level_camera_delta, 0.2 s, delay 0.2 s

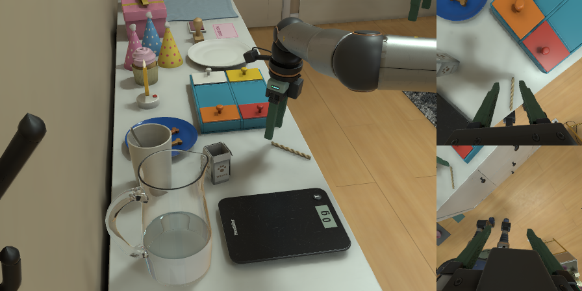R 444 406 1089, 0 100 0, 59 0 81, 80. L 116 623 945, -9 99 5, 46 0 89, 44. Camera 679, -1 58 82, 100 1 0

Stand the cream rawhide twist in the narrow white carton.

L507514506494516490493
